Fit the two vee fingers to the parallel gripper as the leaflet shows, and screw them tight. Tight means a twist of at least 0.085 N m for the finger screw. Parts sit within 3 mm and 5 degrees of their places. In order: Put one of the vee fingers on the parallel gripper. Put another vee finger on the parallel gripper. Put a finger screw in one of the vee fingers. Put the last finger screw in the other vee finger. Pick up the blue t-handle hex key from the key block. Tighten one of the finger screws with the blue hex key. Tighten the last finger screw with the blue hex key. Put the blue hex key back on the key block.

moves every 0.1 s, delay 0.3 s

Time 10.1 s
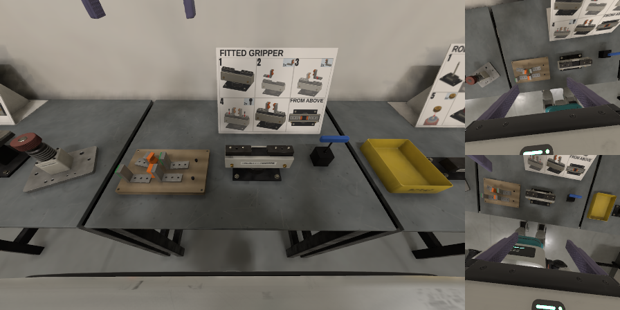C552 R530492284500600500600500500128e581461244 L466512329500600500600500500128e421479279 E500552

hold
L498505500500497500493
L495511500500494500486e491499495
L490519500500490500500e486496490
L487524499500486500479
L485528498500484500500e477503493
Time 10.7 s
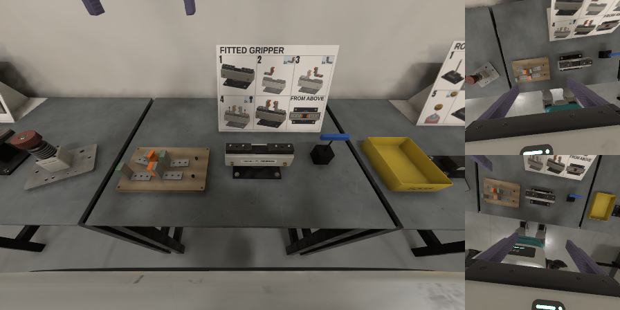C552 R530492284500600500600500500128e581461244 L466513329499600500600501501128e421480280 E500552

L484531498500483500493
L484532498500482500500
L484532499500482500493
L484532499500482500500e481507494
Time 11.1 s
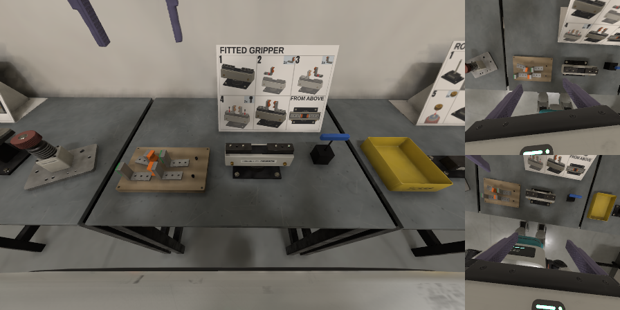C552 R530492284500600500600500500128e581461244 L461523328499600500598501521107e413480276 E500552

L484531499500482499492
L484531499500482499500
L484531499500482500493
L484531499500482500500e487507495
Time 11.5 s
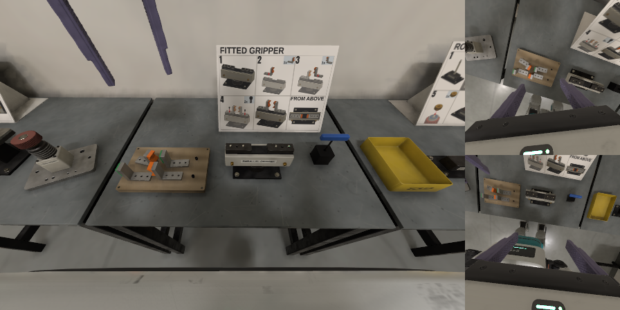C552 R530492284500600500600500500128e582461244 L454538327499600500589501546093e404483274 E500552

L484531499500482500493
L484531499500482500500
L484531499500482500493
L484531499500482500500e483521501
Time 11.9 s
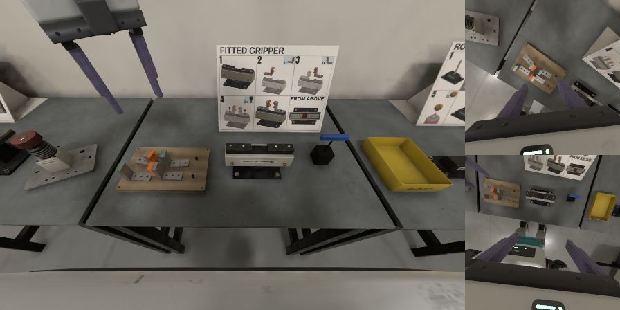C552 R530492284500600500600500500128e582461244 L446553327500600500570500572071e395488271 E500552

L484531498500483500493
L484529498500484500500e485520500
L487526499500485500493e487520500
L490520500500488500500
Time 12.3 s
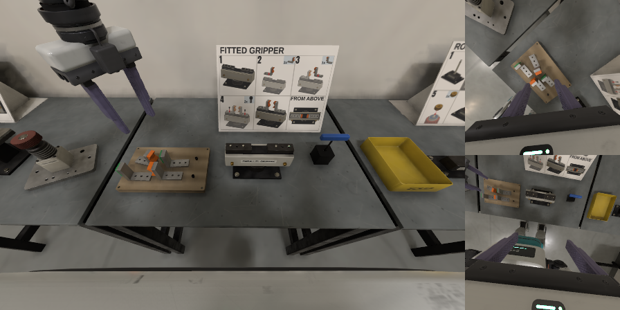C552 R530492284500600500600500500128e581461244 L440565326500600500551500586064e390493271 E500552

L493513500500492500500
L497506500
hold
hold
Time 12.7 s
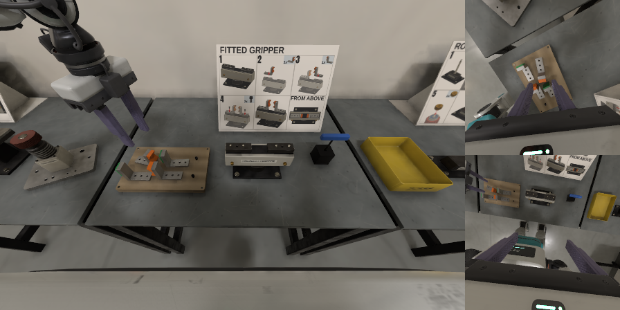C552 R530491284500600500600500500128e581461244 L434576325500600499530501595050e384501271 E500552

hold
L500504500
L500510500
L500518499
L500523499
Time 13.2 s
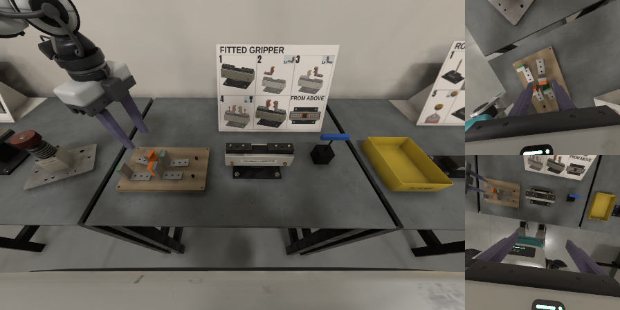C552 R530491284500600500600500500128e581461244 L433578326500600500527500596050e384501270 E500552

L500527500e497516507
L500528500
L501528500
L501525499
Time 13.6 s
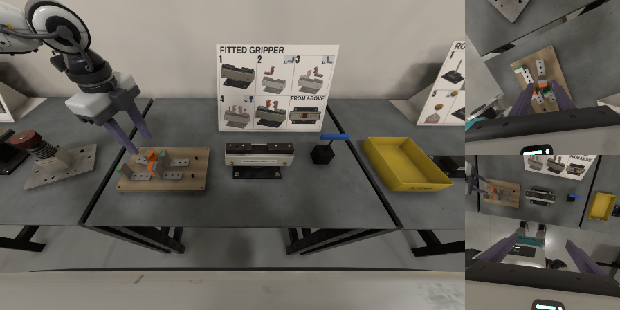C552 R530492284500600500600500500128e581461244 L433586325500600499528501596050e383506273 E500552

L501519499
L500512500
L500506500
hold
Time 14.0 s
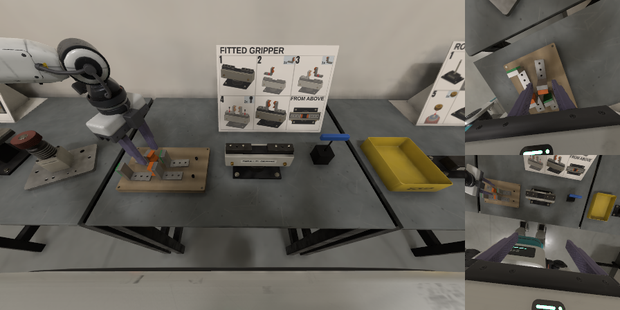C552 R530492284500600500600500500128e582461244 L434597325500600499527501596050e383510274 E500552

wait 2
L500500500500500500460
L500500500500500500460
L500500500500500500460
hold
